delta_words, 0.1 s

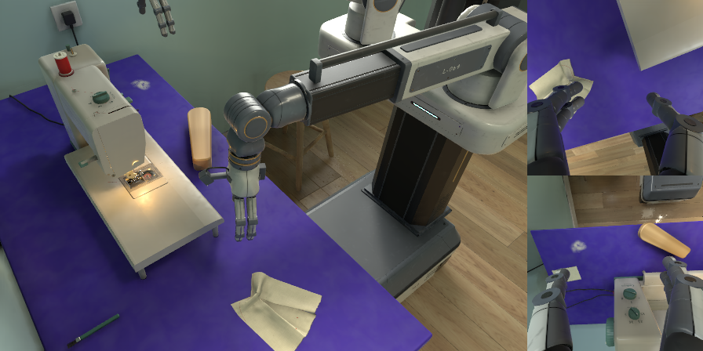R -285 536 1091, 0 100 0, 61 -1 -80, 126, tips 0 -75 146, 12 74 147, -12 74 147. L -41 697 555, -7 99 -7, -20 6 98, 90, tips 0 54 146, 12 -53 146, -12 -52 146. Camera 826, 1 72 69, 100 -1 0

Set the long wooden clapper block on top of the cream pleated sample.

R left 5 away 24 tipaway 0 L left 10 up 5 away 29 cw 9 tipright 1t500500500i500500500m500500500
